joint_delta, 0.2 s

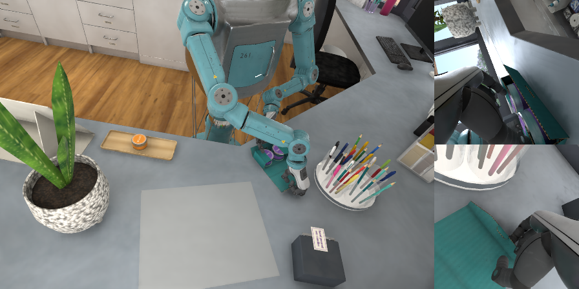R joints 67 8 -74 55 47 -66 37, 579 -57 7, -31 -6 -95, 93 18 -31, 9, tips 18 30 107, 17 65 108, 6 43 74. L joints 26 24 -74 113 -28 -45 -13, 413 -28 48, 87 4 -49, -4 100 0, 54, tips 14 0 124, 15 -94 126, 6 -44 74. Torso joints 285. Base. Camera 851 -627 773, -54 40 -74, 48 87 12

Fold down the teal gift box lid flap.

R513496508498520468489499t500499500i500498499m500500500 L499498500489503500504499t512500500i503501500m500500500 B500500500
